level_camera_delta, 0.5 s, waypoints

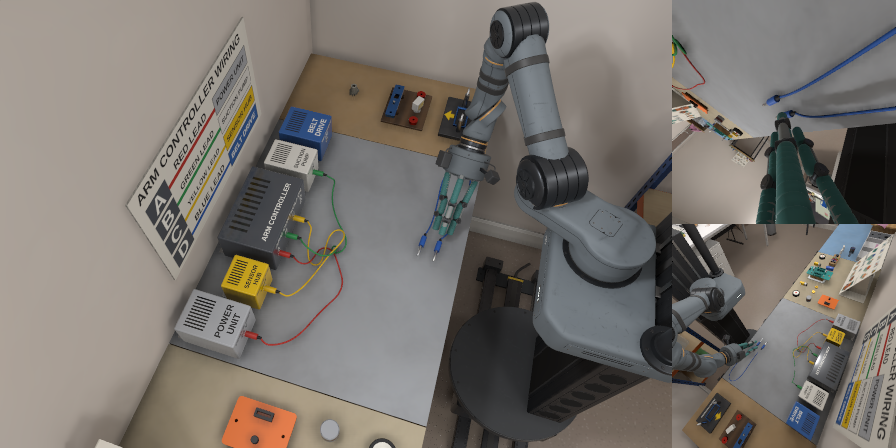R 258 1113 645, -28 69 -67, 26 72 64, 26. Camera 1963, -1 86 51, 100 1 0

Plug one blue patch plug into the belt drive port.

R495524486500499500500
